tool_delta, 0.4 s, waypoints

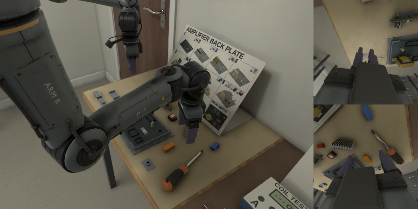R 100 547 536, -3 100 -1, 19 -1 -98, 78. L -105 512 878, 0 100 0, 22 0 -98, 20. Base. Camera 630, 0 63 78, 100 0 0

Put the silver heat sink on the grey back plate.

R527442492501502535500 L500500500 B500500500
